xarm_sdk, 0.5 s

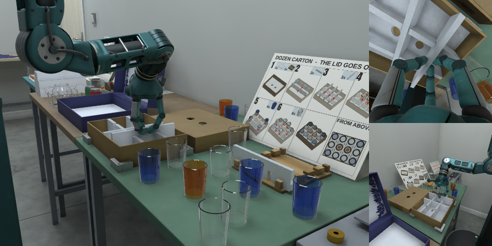R 339 46 79, 0 3 -100, -22 -98 -3, 10, tips 0 -16 152, 11 6 150, -10 6 151. Base. Camera -238 -671 363, 69 67 -28, 70 -72 0
arm.set_servo_cartesian([339.5, 45.7, 78.5, -178.1, 0.4, -12.5])
arm.set_gripper_position(60)
arm.move_thumb(0.0, -15.5, 151.8)
arm.move_index(11.2, 6.5, 150.4)
arm.move_middle(-10.5, 6.0, 150.8)
base.move(0.0, 0.0, 0.0)

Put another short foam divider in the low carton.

arm.set_servo_cartesian([339.5, 45.7, 71.3, -178.1, 0.3, -12.5])
arm.set_gripper_position(0)
arm.move_thumb(0.0, -5.8, 147.0)
arm.move_index(10.1, 0.4, 148.7)
arm.move_middle(-8.7, -0.9, 148.6)
